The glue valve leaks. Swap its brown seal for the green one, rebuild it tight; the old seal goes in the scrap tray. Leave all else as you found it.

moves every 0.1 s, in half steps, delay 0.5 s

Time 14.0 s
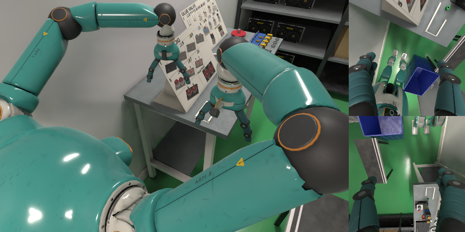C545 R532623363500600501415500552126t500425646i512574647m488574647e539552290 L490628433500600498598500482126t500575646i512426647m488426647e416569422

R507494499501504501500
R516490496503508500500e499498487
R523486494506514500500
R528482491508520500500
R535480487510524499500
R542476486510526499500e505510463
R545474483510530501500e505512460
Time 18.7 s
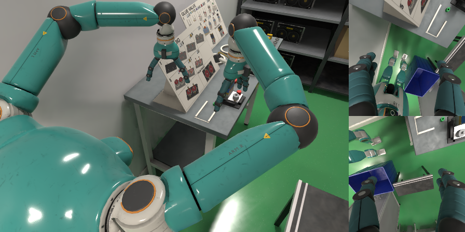C545 R542626402500600500568500573126t500425646i512574647m488574647e557587330 L490628433500600499598500481126t500575646i512426647m488426647e416568422

B528505480
B539506473
B548507466
B555507461
B560508457
B563509455
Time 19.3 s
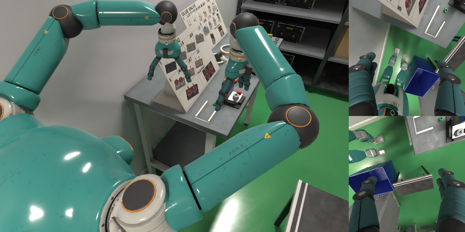C545 R545625403500600500570500571126t500425646i512574647m488574647e559587332 L494627435500600500598500479126t500575646i512426647m488426647e422568428

B564509454
B562508455
B559508457
B554507462
B546506467
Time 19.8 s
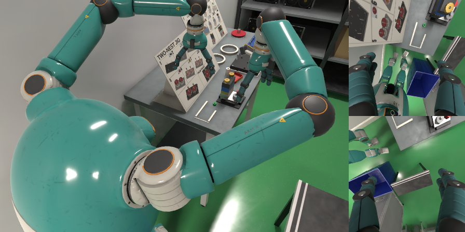C545 R566626412500600500578500562126t500425646i512574647m488574647e570587339 L519627450499600499594500467126t500575646i512426647m488426647e445568450

B537506473
B527505480
B516503488
hold
hold
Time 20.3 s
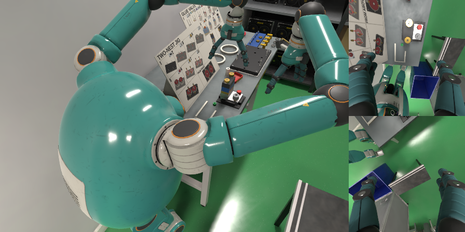C545 R595626419500600500588500548126t500425646i512574647m488574647e586587346 L554628465499600499588500452126t500575646i512426647m488426647e481568476

hold
hold
hold
hold
hold
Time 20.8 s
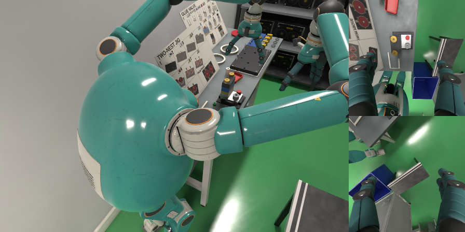C545 R606626420500600500591500542126t500425646i512574647m488574647e592587348 L569628469499600499584500446126t500575646i512426647m488426647e496568485

hold
hold
hold
hold
hold
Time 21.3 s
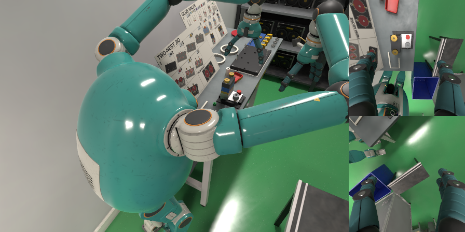C545 R605626420500600500590500543126t500425646i512574647m488574647e592587348 L568628468499600499584500446126t500575646i512426647m488426647e496568485

hold
hold
hold
hold
hold
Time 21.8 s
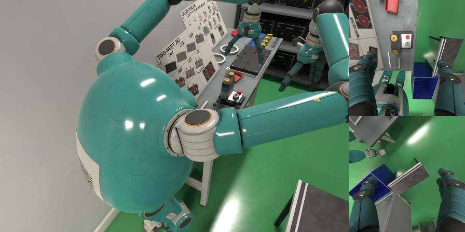C545 R605626419500600500590500543126t500425646i512574647m488574647e592587348 L568628468499600499584500446126t500575646i512426647m488426647e496568485

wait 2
R482502516500502500500t500506500i500494500m500494500 L493500521t500494500i500506500m500506500
R462506538t500512500i500488500m500488500 L484498548t500488500i500512500m500512500
R441512562500504500500 L474498578500498500500
R427516575500506500500t500510499i500490499m500490499 L468498597t500490499i500511499m500511499
R420516581500506500500t500507500i500489500m500489500 L464500604500498500500t500493500i500511500m500511500
R419516583500508500500t500506500i500489500m500489500e480498578 L464498606t500494500i500511500m500511500
R419516583500508500500t500505500i500488500m500488500e473496580 L464498606501498498500t500495500i500512500m500512500
R419516583501506503500t500506500i500489500m500489500e468500582 L464498604t500494500i500511498m500511498
R419514583502506501500t500507500i500488500m500488500 L465496604500498500500t500493500i500512494m500512494
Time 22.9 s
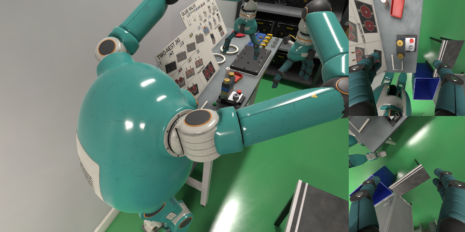C545 R598627427500600500591500541111t500435646i512563647m488563647e592588354 L565627477499600499585500447111t500565646i512437647m488437647e492569489

R421518579500506500500t500508500i500488500m500488500 L466500601t500492500i500512488m500512488
R425522575500506500500t500509500i500488500m500488500 L473498580502498501500t500491499i500513486m500513486
R433532567502506501500t500509500i500488500m500488500 L481498555t500491495i500511489m500511489
R454542548502504501500t500509500i500488500m500488500 L490498528t500491492i500510494m500510494
R473552528t500509500i500489500m500489500 Lt500490489i500510498m500510498
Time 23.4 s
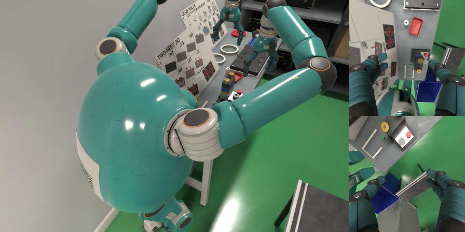C545 R575632449500600500594500535086t500444646i512548647m488548647e585588376 L555626506500600499585499448086t500556646i512453646m488453646e481572499

R486554513t500511500i500495500m500495500 Lt500488488i500505500m500505500
R493548506t500512500i500496500m500496500 Lt500489491i500505500m500505500
R498528504t500512500 Lt500492495i500504500m500504500
R500510500t500504499i500495499m500495499 L500500500t500494498i500504500m500504500
Rt500513496i500488497m500488497 Lt500495500
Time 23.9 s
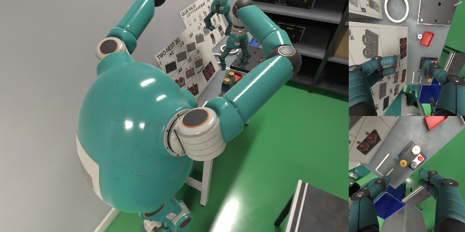C545 R556640468500600499595500530057t500457646i512531647m488531647e574592395 L548626526500600500586500449054t500542642i512471631m488471631e478575502

Rt500504499i500498499m500498499 Lt500495500i500500499m500500499
Rt500511497i500494498m500494498 Lt500494499i500502499m500502499
R500504500t500498502i500506502m500506502 Lt500496500i500501500m500501500
R497520501500498500500 Lt500497498i500503499m500503499
R496538500500494500500t500495502e500514500 Lt500493497i500507498m500507498
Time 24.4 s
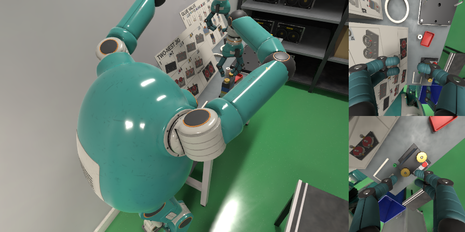C545 R554649470500600500595500530034t500472645i512523646m488523646e573597397 L548626526500600500586500449030t500527629i512480631m488480631e478575502

R496542500500494500500i500503500m500503500e502514501 Lt500499500i500501500m500501500
R498534499 Li500498501m500498501
R498522499 Lt500503502
hold
hold
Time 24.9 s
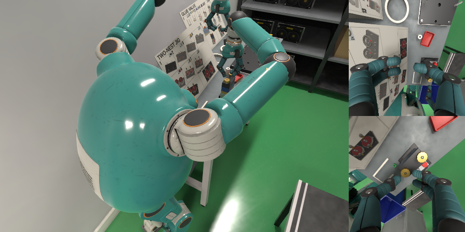C545 R554651470500600500595500530026t500478645i512521646m488521646e573598397 L548626525500600500586500449022t500521629i512481630m488481630e478575502

L500502500
Rt500504500i500496500m500496500
R500500500500498500500t500505500
R500500500500496500500i500496500m500496500
Rt500505500i500496500m500496500
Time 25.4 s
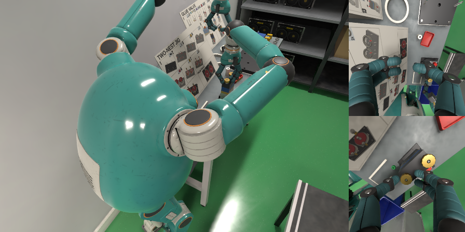C545 R554658470500600500594500533031t500475645i512524646m488524646e574601397 L549626526500600500586500449021t500520629i512482630m488482630e478575502

R503500499500496500500t500499500i500496500m500496500
R503500499500486500500t500499500i500496500m500496500
R503500499500470500500t500504499i500499500m500499500
R500500500500436500500t500516495i500492497m500492497
R500500500501404498500t500526488i500485493m500485493
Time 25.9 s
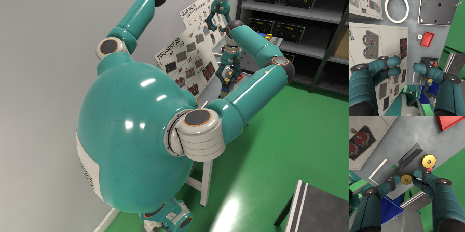C545 R554658470500600500594500534024t500479646i512520646m488520646e574601397 L549626526500600500586500449022t500520629i512481630m488481630e478575502

R504500500503388499500t500528486i500482492m500482492
R504500500502386501500t500528486i500482492m500481492e502498496
R506498500503386499500
R506498500503386499500t500526487i500481492
R506498500500386500500
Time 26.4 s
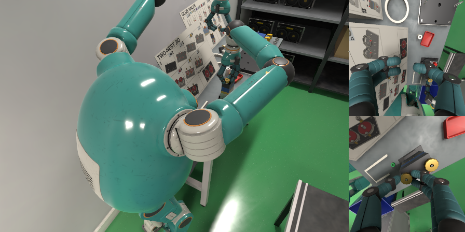C545 R554658470500600500581501558019t500480646i512516646m488516646e574602397 L549626526500600500586500449022t500520629i512481630m488481630e478575502

R506498502501386498500e497498501
R506498502503386499500t500524488i500482492m500483493
R506498502503386499500
R506498502503386499500
R506498502503386499500t500522490i500482493m500483493e499496502
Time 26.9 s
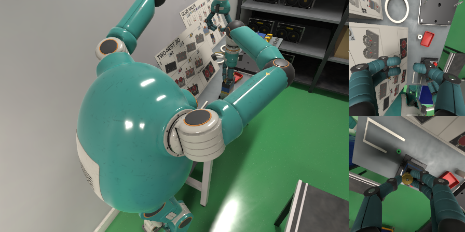C545 R554659469500600500478500597015t500483645i512515645m488514645e574603397 L548626525500600500586500449022t500520629i512481630m488481630e478575502

R505498504501386498500
R505498504501388498500
R503498503503386499500
R503498503503386499500t500520491m500483493e502496501
R504500502503386499500i500482493
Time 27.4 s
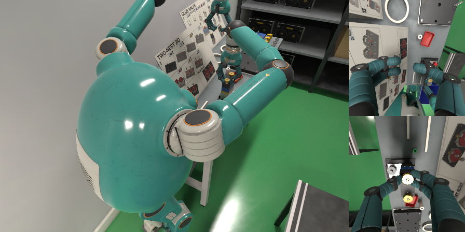C545 R554658470500600500404500526015t500484644i512516646m488515646e574603396 L548626525500600500586500449022t500520629i512481630m488481630e478575502

R504500502503386499500t500519491i500483493m500484493
R504498502501386498500
R504500502501394498500e497496501
R504500502502434501500
hold
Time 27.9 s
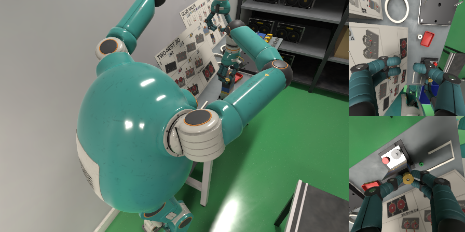C545 R554658470500600500424500436015t500484645i512516646m488516646e573604397 L549626525500600500586500449022t500520629i512481630m488481630e478575502

hold
R506498502501500498500
hold
Rt500515494i500487495m500487495
Rt500505499i500496499m500495499
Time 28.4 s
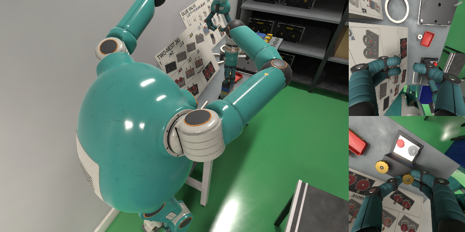C545 R554658470500600500506500400015t500484645i512516646m488516646e573604397 L548626525500600500586500449022t500520629i512481630m488481630e478575502

R506498502500506500500t500499500i500501500m500501500
R506494502500544500500t500498500i500502500m500502500
R506488500500588500500t500497500i500503500m500503500
R504484500500608500500t500496499i500504499m500502499
R502486501498608499500t500495500i500505500m500503499e500486500
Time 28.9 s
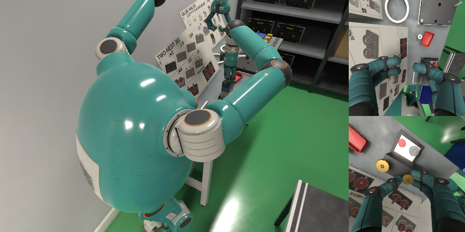C545 R554658470500600500508500400015t500484645i512516646m488516646e573604397 L548626525500600500586500449022t500520629i512481630m488481630e478575502

R500492500497608501500t500496500e498486499 Le499494497
R501498498499610502500t500497501i500503501m500502500
R501498498498608499500
R501502498497608501500
R501500498497610501500t500499500e503496499
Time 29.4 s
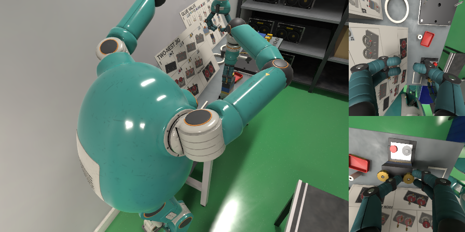C545 R555656470500600500456500410023t500480645i512519646m488522647e573603397 L549626526500600500586500449022t500520629i512481630m488481630e478575502

R501500498498610499500
R499500497498608499500
R496498498500608500500
R498500499500608500500e499494497
R498502499499608502500
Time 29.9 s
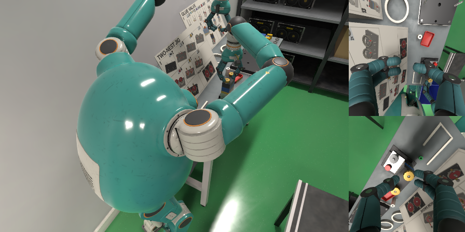C545 R555655470500600500400500491031t500476646i512524646m488523646e573602397 L549626525499600500586501449022t500520629i512481630m488481630e479574502

R498500499499608502500
R498502499497610501500e500496500
R497498501497608501500
R497498501498608499500
R497500501500608500500
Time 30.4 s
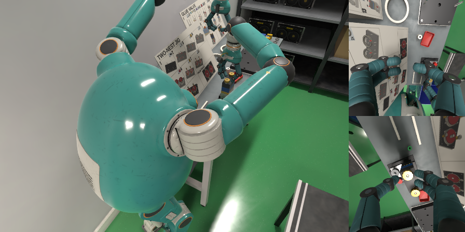C545 R555655470500600500450500587032t500475646i512524646m488523646e574600396 L549626525500600500586500449022t500520629i512481630m488481630e478574502

R499500502500610500500e500492500
R500500500497610501500
R500500500497608501500
R499500502500608500500
R499502502500610500500e497490501
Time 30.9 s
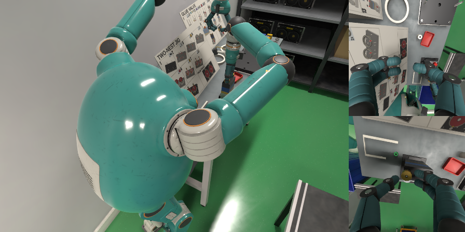C545 R554655470500600500539500592032t500475646i512524646m488523646e573600397 L549626526500600500586500449022t500520629i512481630m488481630e478574502

R499506502497610501500
R501510503497608501500
R500516500498608499500
R502512501498602499500
R502506501500564500500e500496500
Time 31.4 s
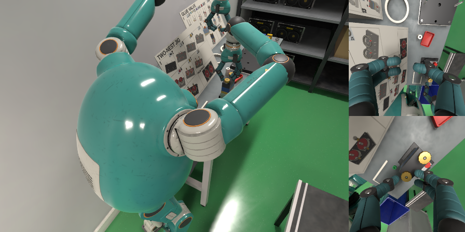C545 R554655470500600500599500514032t500475646i512524646m488523646e573599397 L549626526500600500586500449022t500520629i512481630m488481630e478574502

hold
hold
R500500500500500500500
hold
Rt500504500i500496500m500497500
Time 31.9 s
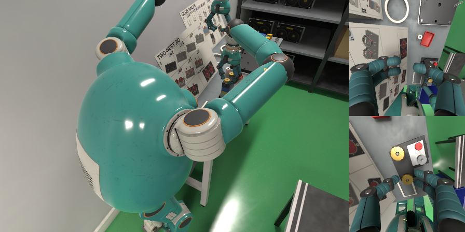C545 R554658470500600500564500423032t500475646i512524646m488523646e573599397 L549626526499600500586500449022t500520629i512481630m488481630e479574502

R500500500500498500500t500505500i500495500m500496500
R500500500500496500500t500505500
Rt500505500i500495500m500496500
R498500499500494500500t500504500m500496500
R498500499500484500500t500501500i500500501m500499500
R500500500500470500500t500510496i500494498m500494498
R500500500500436500500t500519491i500487494m500487495
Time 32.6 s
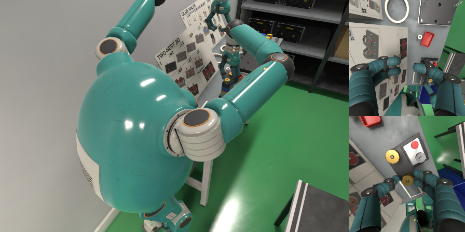C545 R554658470500600500557500418027t500478646i512521647m488522646e573598397 L549626526500600500586500449022t500520629i512481630m488481630e478574502

R498500499502404501500t500520491i500485494m500486495
R501500498502390501500i500488495m500486495e503502497
R502498496503386499500t500517493i500490496
R502498496503386499500i500491497
R504498495501386498500t500516493m500487496
